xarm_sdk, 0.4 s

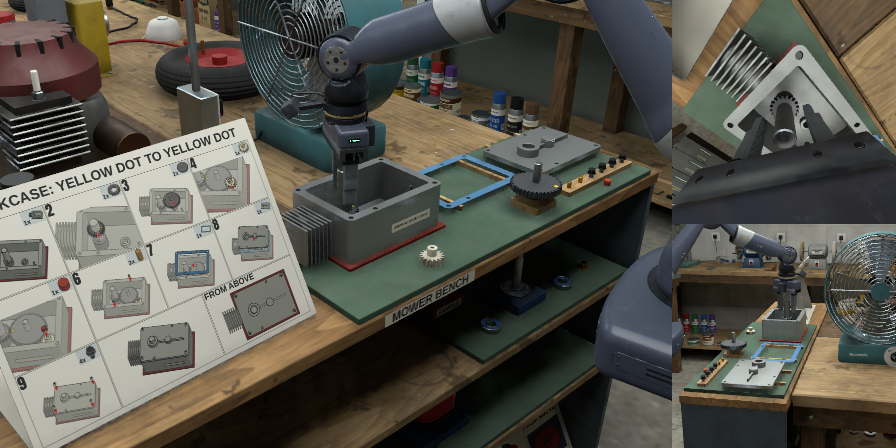R 602 129 108, 0 1 -100, 77 -64 0, 55. Base. Camera -48 1046 653, 52 -71 -48, -81 -59 0
arm.set_servo_cartesian([601.9, 129.5, 108.3, -180.0, -0.5, 50.2])
arm.set_gripper_position(424)
base.move(0.0, 0.0, 0.0)

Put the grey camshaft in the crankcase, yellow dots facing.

arm.set_servo_cartesian([601.9, 128.7, 150.5, -180.0, -0.4, 50.2])
base.move(0.0, 0.1, 0.0)
